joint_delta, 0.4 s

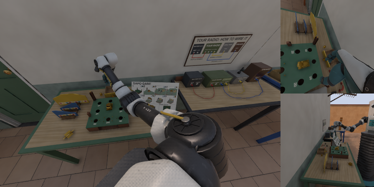R joints 54 10 63 13 -93 -9, 629 -307 305, -22 1 -98, 97 10 -22, 59, tips 15 10 124, 24 84 126, 7 84 125, -10 40 66, -21 39 60. Torso joints 449. Base. Head -46 46. Camera 49 -62 793, 48 -50 -72, -72 -70 0

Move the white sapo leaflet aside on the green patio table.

R607513345489484582500t500500500m500501500r500500500l500500500 B500500500
